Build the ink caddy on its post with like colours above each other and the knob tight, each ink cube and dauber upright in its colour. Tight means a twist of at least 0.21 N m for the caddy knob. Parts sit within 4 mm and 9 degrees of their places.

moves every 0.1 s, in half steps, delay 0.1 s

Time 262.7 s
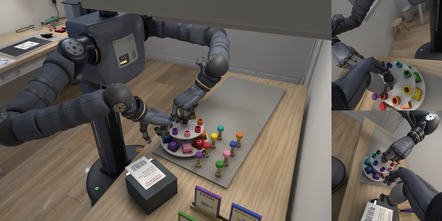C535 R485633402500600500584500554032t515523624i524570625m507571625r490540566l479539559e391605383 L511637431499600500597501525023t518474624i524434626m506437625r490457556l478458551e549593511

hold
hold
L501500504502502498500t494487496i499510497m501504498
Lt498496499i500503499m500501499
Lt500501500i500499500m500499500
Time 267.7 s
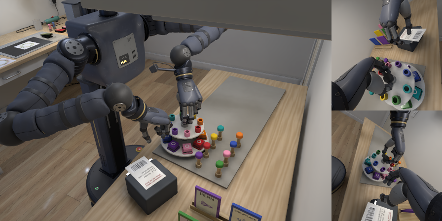C535 R485633402500600500584500554032t515523624i524570625m507571625r490540566l479539559e391605383 L511638432500600500477500597024t515473624i524433625m506435625r490460562l479460556e553580521

Li498513496r500500497l500500498
Lt502475491m500511495r500499497l500500498
Ll500499498
Lt502474491m500512495r500499497l500499498
Lt502473491i498514496l500499498
Lr500499498
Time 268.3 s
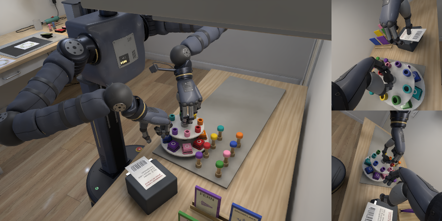C535 R485633402500600500584500554032t515523624i524570625m507571625r490540566l479539559e391605383 L511638432500600499477500597024t515473624i523434625m506435625r490459557l478459552e553580521

Lt502472490l500499499
L500500500502502500500t503471489i498515495m499513494r500499499
L500500500502504500500r500499499
L500498500500510500500t503470489
L500498502500514500500t503469488
L500498502500516500500t502469488i498516495
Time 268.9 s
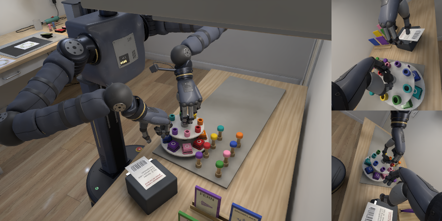C535 R485633402500600500584500554032t515523624i524570625m507571625r490540566l479539559e391605383 L511638432500600500481500598024t516473624i523433625m506435625r490457556l478458551e554580522

L500498500500516500500i499517494m500514494
L500498500498516500500
L498498500498518500500
L498496500500518500500
L498496498500518500500t498469488m500512495
